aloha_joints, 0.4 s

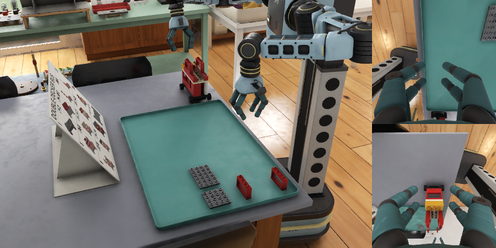R joints 59 55 -54 101 -87 94 29, 463 -208 916, -8 33 -94, -97 -22 1, 59, tips 19 -38 131, 19 38 131, -19 39 131, -19 -39 131. L joints 74 106 -81 136 -90 83 43, 298 378 899, -1 -1 -100, 97 22 -1, 30, tips 18 23 131, 19 -23 131, -19 -23 131, -19 23 131. Torso joints 652. Base. Camera 574 1417 1510, -6 -85 -52, -100 9 -3
[1.292, 1.854, -1.405, 2.373, -1.578, 1.447, 0.749, 0.27, 0.018, 0.023, 0.131, 0.019, -0.023, 0.131, -0.019, -0.023, 0.131, -0.019, 0.023, 0.131, 1.029, 0.959, -0.939, 1.764, -1.524, 1.633, 0.498, 0.53, 0.019, -0.038, 0.131, 0.019, 0.038, 0.131, -0.019, 0.039, 0.131, -0.019, -0.039, 0.131, 0.652, 0.000, 0.000, 0.000]

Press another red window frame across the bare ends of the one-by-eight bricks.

[1.288, 2.049, -1.513, 2.175, -1.568, 1.340, 0.364, 0.27, 0.018, 0.023, 0.131, 0.019, -0.023, 0.131, -0.019, -0.023, 0.130, -0.019, 0.024, 0.131, 1.031, 0.883, -0.970, 1.820, -1.565, 1.610, 0.616, 0.40, 0.019, -0.030, 0.131, 0.019, 0.030, 0.131, -0.019, 0.031, 0.131, -0.019, -0.031, 0.131, 0.654, 0.000, 0.000, 0.000]
